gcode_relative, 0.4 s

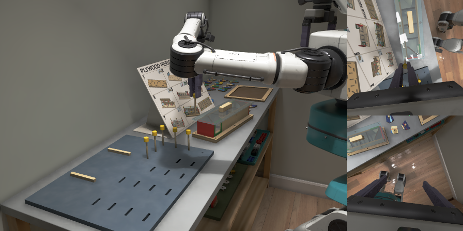R 336 -163 295, 0 0 -100, 0 -100 0, 128. L 466 314 175, 0 0 -100, -91 -41 0, 15. Base. Camera -465 907 483, 83 -45 -34, -48 -88 -2

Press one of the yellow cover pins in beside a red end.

T2 G91 G1 X0.4 Y-0.3 Z-19.0 A0.0 B0.7 C0.0 S0.0
